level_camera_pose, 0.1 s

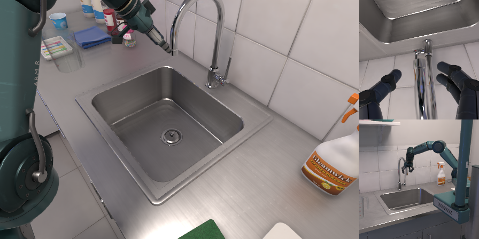R -44 303 582, 52 81 27, -45 0 89, 49, tips 0 -32 122, 10 31 123, -10 31 123. Camera 1460, 1 72 69, 100 -1 0
R489576395552581527455500589049t500500500i500500500m500500500

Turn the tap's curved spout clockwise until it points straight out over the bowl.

R480574391552581527455500589049
